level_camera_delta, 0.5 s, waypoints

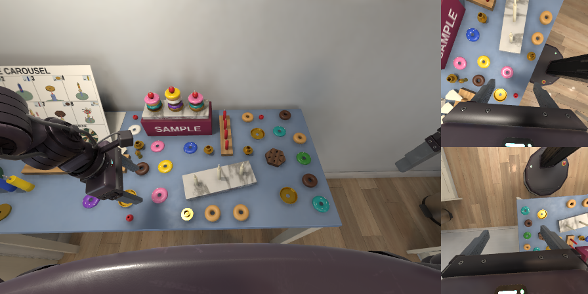R 401 310 170, 0 100 0, -100 0 -4, 110. L -217 449 191, 26 96 8, 32 0 -95, 82. Base. Head -2 56. Camera 635, 0 83 56, 100 0 0

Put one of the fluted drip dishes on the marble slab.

R501500501500500500500 L467515505503459496495 B500499500
